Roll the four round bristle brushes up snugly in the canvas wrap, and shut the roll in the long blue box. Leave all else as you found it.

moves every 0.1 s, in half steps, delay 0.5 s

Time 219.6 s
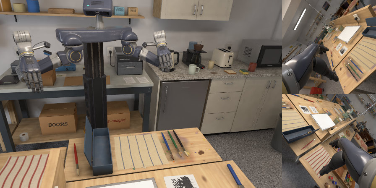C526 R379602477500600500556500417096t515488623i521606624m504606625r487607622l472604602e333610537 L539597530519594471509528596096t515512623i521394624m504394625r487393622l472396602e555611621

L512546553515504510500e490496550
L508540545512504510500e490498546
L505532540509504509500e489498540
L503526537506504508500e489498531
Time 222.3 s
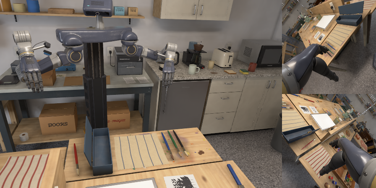C526 R379602477500600500556500417096t515488623i521606624m504606625r487607622l472604602e333610537 L547626561500600500519500598096t515512623i520394624m504400626r488397622l472397603e550610655

Lm500501495l501500496
Rm500499500 Lr500499496l501500497
Ri498500500m500488501r500494501l500499500
Ri496500500m500457488r500467498l502482507 Lr500500498l500500498
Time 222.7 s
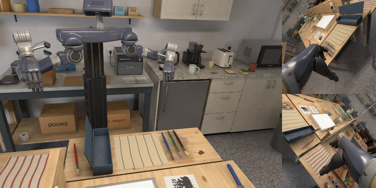C526 R379602477500600500556500417096t515488623i521606624m504606625r487607622l472604602e333610537 L547626561500600500519500598072t515512623i516396624m506456580r490460575l478462573e550610655

Ri495500500m502442464r502438474l505451500 Lr500500499l500500499
Rm502455454r502444453l507437475
Ri498500500m502479464r503467451l505454453
Rr502492471l503482460
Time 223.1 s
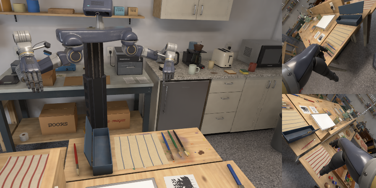C526 R379602477500600500556500417096t515488623i521606624m504606625r487607622l472604602e333610537 L547626561500600500519500598072t515512623i516395624m506457574r490460568l479461561e550610655

Rm500498493l500499479
Rm500499496l501500496
Rr500501496l501501496 B502502497
B510507487
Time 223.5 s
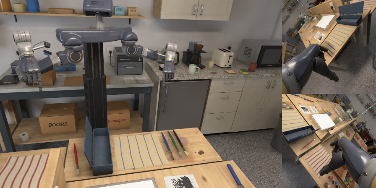C526 R379602477500600500556500417072t515488623i516604624m506546582r490541580l478539582e333610537 L547626561500600500519500598072t515512623i516395624m506457574r490460566l479461559e550610655

Rr500500498l500500499 B521515472
Rr500500499l500500499 B532522457
L512506496 B541528446
B548532438
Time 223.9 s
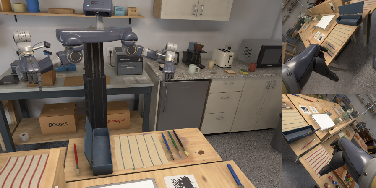C526 R378602478500600500556500417072t515488623i516605624m506543575r490540569l479538562e333610537 L547626561500600500519500598072t515512623i516395624m506457574r490460566l479461559e550610654

B550533435
Rl500500501 B549532436
B545530441
B538526449
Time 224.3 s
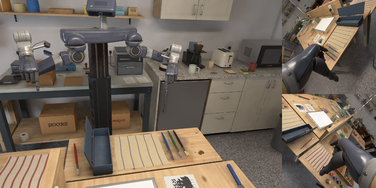C526 R376602479500600500545500411072t515488623i516605624m506543575r490540567l479539559e339610543 L553626542500600499531500595072t515512623i516395624m506457574r490460566l479461559e568611634

B528519462
B517511477
hold
hold
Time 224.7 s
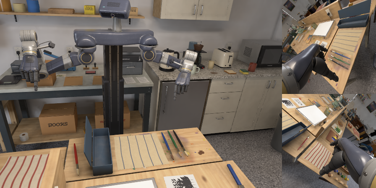C526 R376602480500600500528500404072t515488623i516605624m506543575r490540566l479539560e350610551 L562627508499600500548500588072t515512623i516395624m506457574r490460566l479461559e593610596

hold
hold
hold
hold
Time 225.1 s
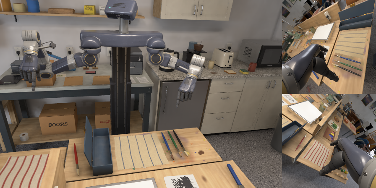C526 R375602481500600500520500402072t515488623i516605624m506543575r490540566l479539560e354610554 L562627494499600500555500584072t515512623i516394624m506457574r490460566l479461559e600610580

hold
hold
hold
hold
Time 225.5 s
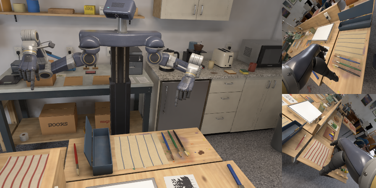C526 R373602482500600500520500402072t515488623i516605624m506543575r490540566l479539560e354610554 L561626495500600500555500584072t515512623i516394624m506457574r490460566l479461559e600610580

R514520493500486500500t500501500i500499500 L496514497500506500500t500499500i500501500
R526540482500472500500t500508502i500492502m500500498r500500499l500500499 L494528492500514500500t500492502i500508502m500500499r500500499
R532548479500468500500t500503501i500498501m500500499 L491532491500516500500t500497501i500502501m500499500r499500500
R533548481500468500500t500508502i500492502 L489532492500516500500t500492502i500509502r500500499
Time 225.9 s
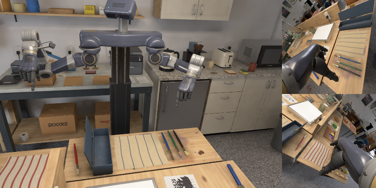C526 R374602481500600500520500402072t515488623i516605624m506543575r490540566l479539560e354610553 L561626495500600500555500584072t515512623i516394624m506457574r490460566l479461559e600610580

R532546483500468500500t500513502i500487502m500500498r500501498l500500498 L491532496500516500500t500487502i500513502m500500498r500499498l500499498
R530546484500468500500t500504500i499494500m500500501r500500501l500500501 L491530496500514500500t500496500i499506500m500500501r500499500l500500501
R531546481498468501500t500501499r500500501e513522486 L490530494500514500500t500499499r500500501l500500501
R531546481497468499500t500498499i500502499m500500501l500500501 L492532493500516500500t500502499i500498499m500500501r500500501
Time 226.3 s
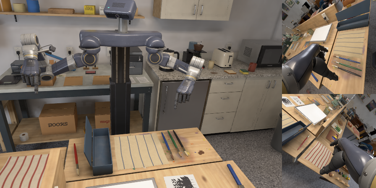C526 R378609478500600500536500407064t515493624i516600625m506543574r490540566l479539559e356615551 L560631493500600500561500579064t515507624i516400625m506457573r490460566l479461559e599613578

R531546481499466498500t500514501i500486501m500500498r500500498l500500498 L492532493498516501500t500486501i501514501m500500498r500500498l500500498
R531548481500466500500t500504500i500496500m501500500r499500500l501500500 L490532494498516501500t500496500i500504500m500501500r499500500l501500500e494508489
R531546481500468500500m500500501 L490530494499516498500m500500501r500500501
R531546481500468500500t500497499i500502499r500500501l500500501 L492530493499514498500t500503499i500498499r500500501l500500501
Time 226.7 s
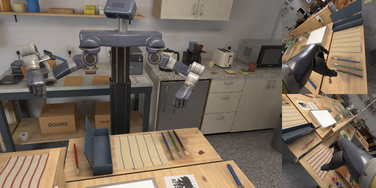C526 R385620474500600500557501418054t515499625i515593626m506543574r490540566l479539559e360621548 L558638491500600500570500572054t515501625i515407626m506456574r490459566l479461559e597617576

R531546481500468500500t500501499 L490532494500514500500t500499499
R531546481500468500500i500496500 L490532494500516500500i500504500
R531546481498468501500t500504500i500496500 L492530493500516500500t500496500i500504500
R529546482498468501500t500505500i500496500 L492530493500516500500t500495500i500505500
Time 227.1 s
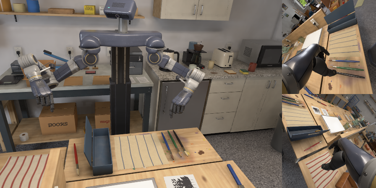C526 R392630469500600500576500435045t515505625i515588626m506543574r490540566l479539559e363625543 L556645489500600500578500562045t515495625i515412626m506457574r490460566l479461559e596619574

R529546482500468500500t500505500i500496500e511502474 L490530494500514500500i500504500
R531546481500468500500i500496500e511498469 L490530494500514500500t500496500i500505500
R530546480499468498500t500504500i500495500e515500467 L492532493500516500500t500496500
R531546481499468498500t500504500i500495500 L490532494500516500500t500496500i500505500
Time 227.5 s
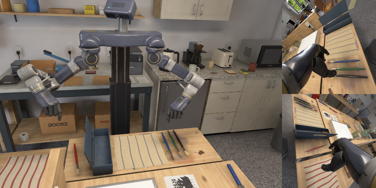C526 R399641464500600500590500456043t515506624i515585626m506543575r490540566l478539559e366628538 L554652487500600500585500553043t515494624i515415626m506456575r490460566l478461560e594622570

R531546481498468501500t500504500i500495500 L490530494498516501500t500496500i500504500
R531546481498468501500t500504500i500495500 L492530493498516501500t500496500i500505500
R531546481500468500500t500504500i500495500 L492532493500514500500t500496500i500504500
R531546481500468500500t500508500i500494500 L490532494500514500500t500492500i500505500e493500479
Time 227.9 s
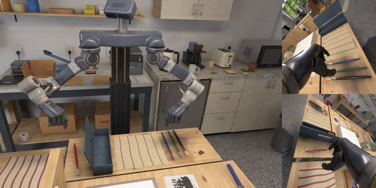C526 R404650460500600500597500476036t515511624i515581626m506543575r490540566l478539559e368628533 L552658486500600500590500544036t515490624i515420626m506456575r490460566l478461560e593624568

R531546481498468501500t500504500 L490530494499516498500t500496500i500505500
R531546481498468501500t500507500i500494500 L490530494499516498500t500496500i500505500
R531546481500468500500t500504500 L490532494500516500500t500496500i500505500
R527542483500472500500t500504500 L492528493500514500500t500496500
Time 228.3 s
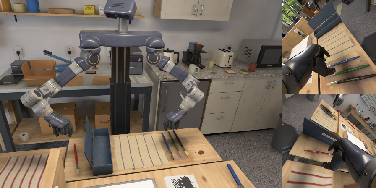C526 R412662455500600500600500504028t515516624i515574626m506543575r490540566l478539559e374628523 L550666483500600500595500532028t515484624i515426626m506456575r490460566l478461560e590626563

R518524491498482501500i500498500 L495516496500508500500t500495500
R506506499t500507499i500491498m500500498r500500499l501500499 L498504501t500497499i500504499m500500499
Rt500503500i500499500m501500500r499500500l501500500 Lt500491498i500510497m500500497r500500498l501500498
Lt499499500i499500500m500500499r500500501l501500500
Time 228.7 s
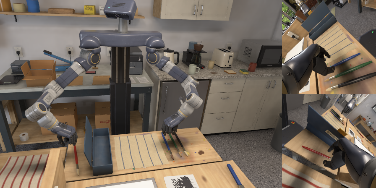C526 R418671451500600500597500525019t515522624i515569626m506543575r490540566l478539559e379627516 L548673482500600500598500521021t515479624i516430626m506456575r490460566l478461560e589626559

Rm500500501r500500501 Lm500500501r500500501
Rt500499500 Lt500503501r500500501l500500501
L500500500
L500500500i500499500
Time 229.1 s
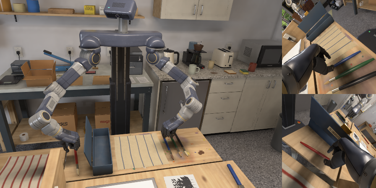C526 R421676449499600500593501536011t515527624i515563625m506543574r490540566l479539559e384626510 L547676481500600501599500516014t515474624i516435625m506456574r490460566l478461560e588627556

R499498503
hold
hold
R507520505 L500520504
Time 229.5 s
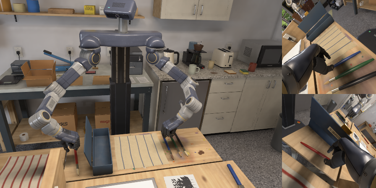C526 R421676449499600500593501536012t515527624i516566626m506543574r490540566l479539559e384626510 L547676481500600500599500516013t515473624i515434625m506456574r490460566l479461560e588627556

R514542506 L500542504
R515548508e510514502 L500550504
R511544508500502500500e507510501 L502544504e492512502
R507534505 L500532504e496506500
R502524504 L500524504
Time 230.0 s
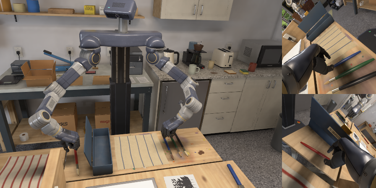C526 R421676449499600500593501536013t515527624i516566626m506543574r490540566l479539559e384626510 L547676481500600500599500516014t515473624i515433625m506456574r490460566l479461560e588627556

R499520503 L499522503
R501518502 L501518502
R501512502 L501510502
Ri499501500
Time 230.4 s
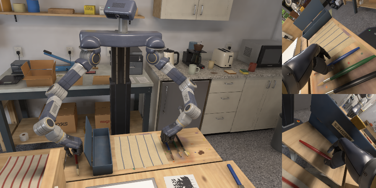C526 R424686450499600500594501535013t515527624i516566626m506543574r490540566l479539559e385629511 L547687481500600500599500516014t515473624i515433625m506456574r490460566l479461560e585631557

Ri499502500
hold
hold
R498502501i499503500 L501502502i500499500
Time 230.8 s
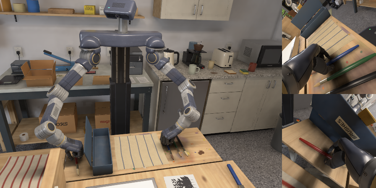C526 R424690450500600500594500535013t515527624i516565625m506543574r490540566l479539559e387630511 L547690481500600500599500516013t515473624i515434625m506456574r490460566l479461560e584632557

R498500501500500500500t500504500i500498500 Lt500496500i500503500
Ri500497500 Lt500495500i500504500
Rt500504500 L501500502
Rt500504500i500496500 Lt500496500i501505500
Rt500504500i500496500 Lt500496500i501506500
Rt499504500i500496500 Lt500496500
Rt500504500i501495500 Lt499496500i500507500
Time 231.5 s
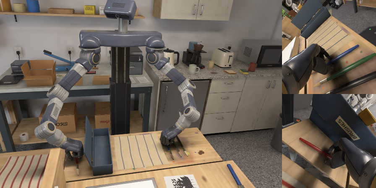C526 R424691450500600500594500535011t515528624i515566625m506543574r490540566l479539559e387630511 L547690481500600500599500516012t515472624i515434625m506456574r490460566l479461560e584632557

Rt500504500i501495500 Lt500496500i501507499
Rt500501500i501494500 Lt500498499i500505498
R499502503t500504499i500495499r500500499 Lt501494498i501508497m500500498r500500498l500500498
Rt500508497i501491496m500500497r500500497l500500498 Lt501491497i501509497m500500497r500500497l501500497
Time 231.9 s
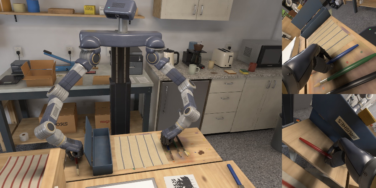C526 R424690450500600500594500535005t515532624i515562625m506543574r490540566l479539559e387630511 L547690481500600500599500516005t515467624i516438626m506456574r490460566l479461560e584632557

Rt501509497
Rt501511497i502490497m500500497r500500497l501500497 Lm500500497r500500497l501499497
Rm500500497r500500497l501501497 Lt501491497m500500497r500500497
Rm500500497r500500497 Lm500500497l500500498
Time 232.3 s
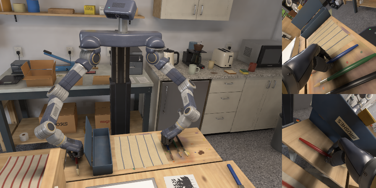C526 R424690450501600500594500535003t515534625i516560627m506543574r490540566l479539559e387630511 L547690481500600500599500516003t515466625i516440626m506456574r490460566l479461559e584632557

Rt501510497m500500497r500500497l500500498 Lm500500497r500500497l500500498
Rm500500497r500500497l500500498
R499500503 L501500502m500500497r500499497l500499498
R499490503m500500497r500501497l500501498 L501490502
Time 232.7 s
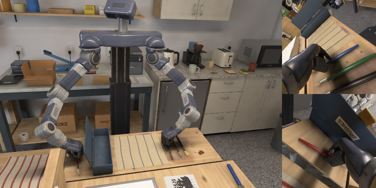C526 R424691450500600500594500535001t515535624i516560625m506543572r490540564l479539557e387630511 L547690481500600500599500516002t515466624i516441626m506456571r490460563l479461556e584632557

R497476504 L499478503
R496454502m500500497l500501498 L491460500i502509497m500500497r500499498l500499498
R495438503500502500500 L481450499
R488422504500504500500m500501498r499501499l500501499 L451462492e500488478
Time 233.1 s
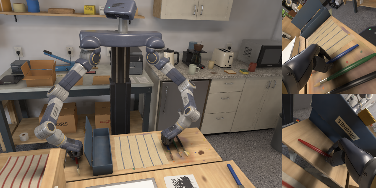C526 R424690450500600500594500535001t515535624i516559626m506544568r490540560l479540554e387630511 L547690481500600500599500516002t515465624i516441626m506456568r490460559l479460554e584632557

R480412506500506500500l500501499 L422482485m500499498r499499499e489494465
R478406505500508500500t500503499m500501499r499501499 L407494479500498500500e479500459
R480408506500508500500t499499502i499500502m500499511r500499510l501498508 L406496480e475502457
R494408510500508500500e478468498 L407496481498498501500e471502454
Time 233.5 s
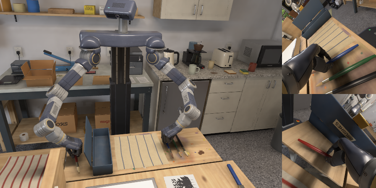C526 R424684450500600500594500535001t515535624i516559626m506544565r490541557l479541552e385629511 L546685481500600500599500516002t515465624i516441626m506456565r490459557l478459552e585630557

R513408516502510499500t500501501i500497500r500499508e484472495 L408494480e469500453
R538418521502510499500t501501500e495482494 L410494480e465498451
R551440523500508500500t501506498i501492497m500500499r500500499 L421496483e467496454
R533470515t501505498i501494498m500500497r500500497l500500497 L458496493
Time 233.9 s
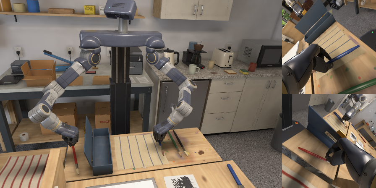C526 R420667450500600499595500531000t515541623i517553624m506545563r490542556l478542551e380625512 L532681478500600500599500517003t515465624i516441626m506455563r490458556l478459551e583630551

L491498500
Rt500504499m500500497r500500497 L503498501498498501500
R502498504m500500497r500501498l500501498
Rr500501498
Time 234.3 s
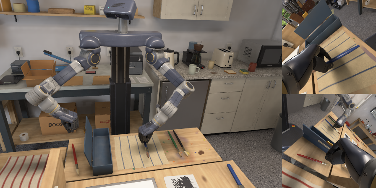C526 R424646454500600500597500523000t515540625i516552626m506543574r490540566l479539559e377619512 L509680472500600500598500518003t515465624i516441626m507455562r490458556l478459551e575629538

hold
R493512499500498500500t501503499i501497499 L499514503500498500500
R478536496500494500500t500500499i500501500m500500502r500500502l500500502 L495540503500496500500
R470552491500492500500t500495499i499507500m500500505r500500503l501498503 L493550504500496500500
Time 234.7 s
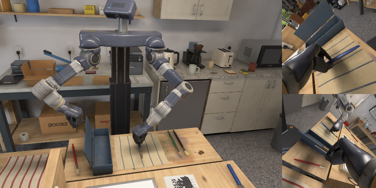C526 R427644454500600500597500522000t515540624i517551625m506543571r490540563l479539556e377619512 L506680471500600500598500519003t515465624i516441626m507455562r490458556l478459551e574629538

R472558490500490500500t500494500i499508500m500500505r500501503l500499504 L496542502
R479558491500490500500t500492500i499509500r500500502l501499503 L499526503t501496499i500504499
R489560492498490501500r500500502l500500502 Lt500501500i500501500
R498562492498490501500t500494500i499506500e513506491 L502500504t500502500i500498500
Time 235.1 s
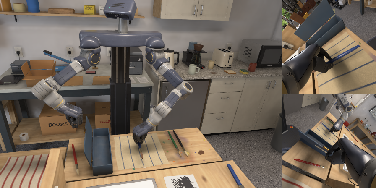C526 R425646454500600500597500523000t515540624i517552625m506543569r490541561l478540555e377620512 L506682471500600500598500520003t515465624i516441626m507455562r490458556l478459551e573631538

R507564492500490500500r500499501 Lt500503500i500497500
R510564493500492500500t500495500i499505500 Lt500503500i500496500
R511564492498492501500 Lt500504500i499495500m500500502r500501502l500501501
R508548494498492501500 Lm500503504r500502506l501503503
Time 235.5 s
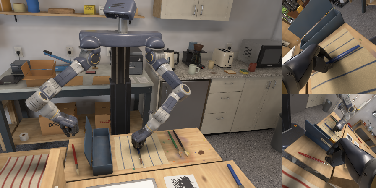C526 R420659452500600500595500530003t515533624i516560625m507543574r490541565l479539559e379623512 L505690472500600500598500521003t515466624i516441626m507455562r490458556l478459551e571634539

R506522499 Lm500501506r500500505l501502505
Ri500501500 Lm500501508r500501503
Lr500500502
Lm500500505r500500502l500499503
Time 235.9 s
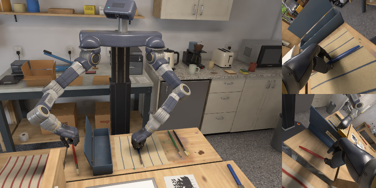C526 R421672450501600500593499536010t515529624i515565625m507544574r490540566l478539560e382625510 L505690472500600500598500521007t515469624i516438626m507455562r490458556l478459551e571634539

Lr500500502
Lm500500502r500500502l500500503
R502496504 Lr500500502
Lr500500502
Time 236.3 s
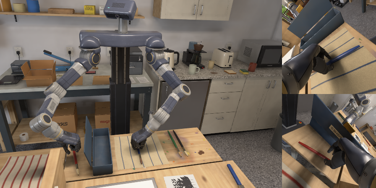C526 R422679448500600500592500540014t515526624i515567625m507544574r490540566l478539560e385626509 L505690472500600500598500521011t515472624i515434626m507457570r490459561l479461555e571634539

Lr500500502
hold
hold
R504522507 L502470504
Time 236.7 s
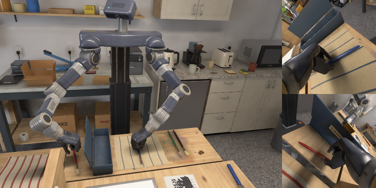C526 R422678448500600500592500539014t515526624i515567625m507544574r490540566l478539560e385626509 L505690472500600500598500521011t515472624i515434626m507457573r490459564l478460558e571634539

R507544510500502500500 L510442506t500503500i499498499e520476494
R507546510 L533446512e529476507
R504536507 L558466519t500504500i500497500e532486526
R503528505 L572480521t500504500i500496500e530496536
R502522504 L577490523t500504500i500495500e529498537
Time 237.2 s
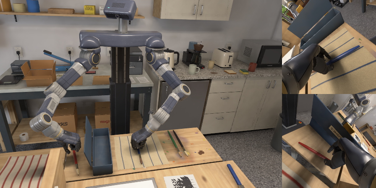C526 R422679449500600500592500539014t515526624i515567625m507544574r490540566l478539560e385627509 L505690472500600500598500521011t515472624i515434626m507457574r490459566l478461559e572633539

L577494523500502500500t500504500i500495500
Rt500503500i500496500 L576494523t500504500
Rt500504500 L576494523502502499500t500505500i500496500
Ri500495500 L576494523
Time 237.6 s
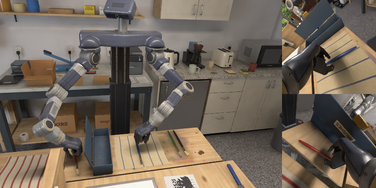C526 R423687450500600500592500539014t515526624i515567625m507544574r490540566l478539560e387629510 L511680474500600500598500521015t515475624i515432625m507457574r490459566l478461559e577630542

Rt500503500i500495500 L576494521t500505500i500495500e522488529
R501500502t500503500i500495500 L576494521500502500500e521486527
Ri500495500 L576494523t500506500i500494500e516488526
Rt500503501i501495500 L576494523t501504500i500497500e515488524
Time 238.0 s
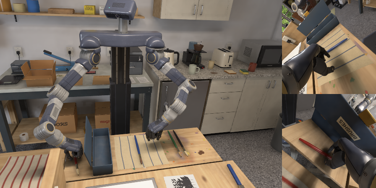C526 R423690450500600500592500539013t515527624i515567625m507544574r490540566l478539560e388630510 L528678478500600499598500521022t515479624i515427625m507457574r490459566l478461559e583630552

R499500503t500503501i501495500 L575494522t501506500i500495500
Rt501503499i501495498 L569494520i500496500
Rt501507497i501492497m500500497r500500497l501500498 L543496513t500503500
Rt501508497i501492497
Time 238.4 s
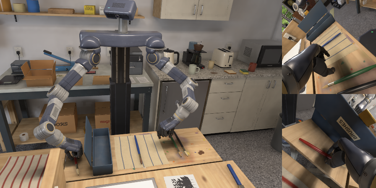C526 R423690450500600500592500539005t515532624i515560626m507543574r490540566l478539560e388630510 L547677483500600499598500519031t515485624i515421625m507457574r490459566l478461559e589628561

Rt501510497i502491497m500500497r500500497l501500497
Rm500500497r500500497l501500497
Rm500500497r500500497 L499498503500502500500
Rm500500497r500500497l500500498 L499498503
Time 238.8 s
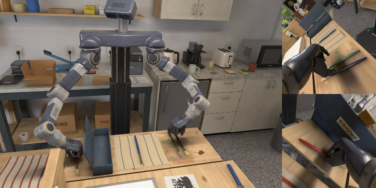C526 R423690450500600500592500539004t515532625i516558626m507543574r490540566l478539560e388630510 L561676487500600499598500519039t515490624i515416625m507457574r490459566l478461559e591626565

Rm500500497r500500497l500500498
R499500503
Rm500500497r500501497l500501498
hold
